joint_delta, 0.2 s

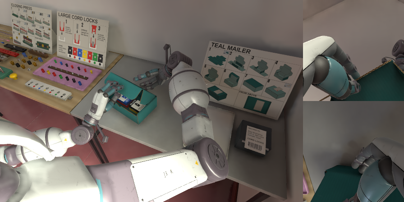R joints 61 31 -46 79 87 -79 74, 714 -42 910, -48 83 -29, 49 -2 -87, 79, tips 21 8 153, 30 108 155, 6 107 154. L joints 14 23 -44 112 -116 -45 119, 575 -11 970, 98 -18 -11, -11 1 -99, 5, tips 22 -46 154, 30 -70 155, 5 -71 154. Torso joints 523. Base. Camera 110 -414 1548, 59 30 -74, 43 -90 -3

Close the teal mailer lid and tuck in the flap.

R494501503507500507500498t500500500i500500500m499495500 L474489534530581576420498t500499499i500502499m500501499 B500500500
